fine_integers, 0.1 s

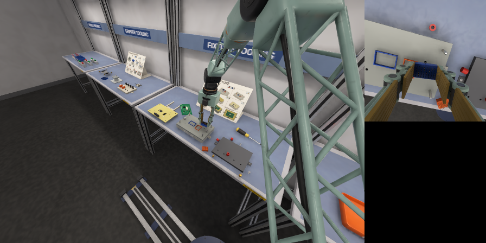R 724 381 970, -8 -3 -100, -14 -99 4, 49. Camera 55 246 1590, 66 32 -68, 43 -90 0
72389,38084,97018,30949,-2239,-1273,4851

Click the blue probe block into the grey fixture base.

72821,43465,97058,31120,-3234,-472,3999
